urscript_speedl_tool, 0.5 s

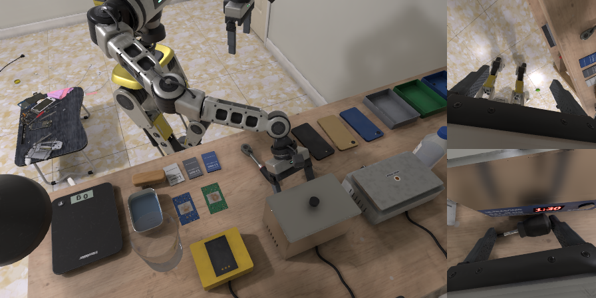R 185 716 404, 30 81 -51, -87 0 -50, 94. L 36 487 808, 0 100 0, -39 0 -92, 110. Camera 732, -2 78 62, 100 3 0

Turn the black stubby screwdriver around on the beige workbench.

speedl(in_tool([0.004, -0.009, -0.079, -0.07, 0.00, 0.09]), a=5) # right
rq_move(43) # right
speedl(in_tool([0.000, 0.000, 0.000, 0.00, 0.00, 0.00]), a=5) # left
rq_move(0) # left
